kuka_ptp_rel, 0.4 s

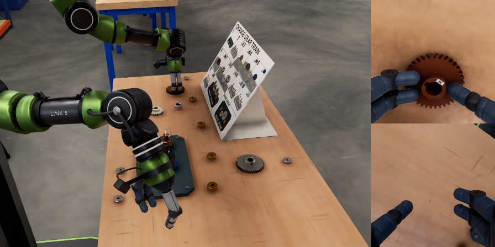R joints 19 -4 105 -23 -68 -143, 456 -394 131, 0 0 -100, -59 80 0, 52, tips 0 -35 145, 12 34 147, -12 34 147. L joints 14 21 53 -42 -71 -87, 548 408 11, 0 0 -100, -6 100 0, 32, tips 0 25 129, 12 -24 131, -12 -24 131. Torso joints 845. Base. Camera 469 -949 698, 7 84 -53, 99 -10 -2

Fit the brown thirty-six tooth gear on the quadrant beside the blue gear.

R: PTP_REL {A1 -0.07, A2 0.10, A3 -0.12, A4 -0.06, A5 -0.03, A6 0.06}
R: GRIP(52.9)
L: PTP_REL {A1 -0.07, A2 0.44, A3 -1.07, A4 -0.14, A5 0.39, A6 0.47}
L: GRIP(31.9)
